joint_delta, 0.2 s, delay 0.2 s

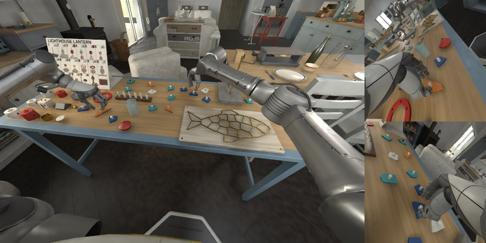R joints 80 25 -61 66 68 -57 17, 826 29 50, 4 5 -100, 77 64 6, 35, tips 14 25 134, 25 76 135, 7 76 136, -11 43 72. L joints 39 81 -27 81 122 -83 -65, 585 523 32, 2 -7 -100, -30 95 -7, 35, tips 14 -25 134, 25 -76 135, 6 -76 135, -11 -43 72. Torso joints 554. Base. Head 7 45. Camera 136 13 440, 69 9 -72, 13 -99 0

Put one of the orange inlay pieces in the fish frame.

R489489492482472519519499t500500501i500500500m500500500r500500500 L500500500500501500500499t500500501i500500500m500500500r500500500 B500500500
